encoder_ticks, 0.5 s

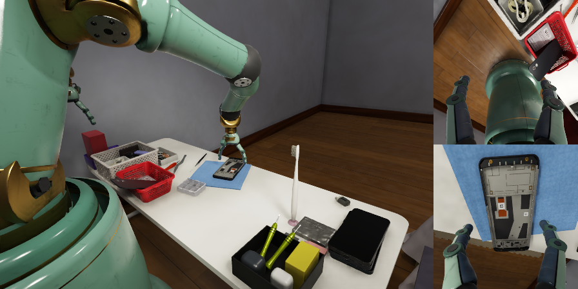R joints 77 53 -90 64 82 -56 -52, 471 -348 42, 0 0 -100, 42 91 0, 83, tips 0 -47 96, 0 47 97. L joints 79 40 -69 132 -109 105 -5, 355 82 232, 0 0 -100, 0 -100 0, 83, tips 0 50 96, 0 -49 97. Torso joints 23. Camera -278 -316 383, 93 2 -35, 0 -100 -6
2921,2653,1029,2777,2984,1407,1461,83,0,-47,96,0,47,97,2946,2504,1262,3550,804,3243,1988,83,0,50,96,0,-49,97,23

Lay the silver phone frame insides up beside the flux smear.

2919,2626,1034,2743,2987,1406,1453,82,0,-47,96,0,47,97,2946,2504,1262,3550,804,3243,1988,83,0,50,96,0,-49,97,23
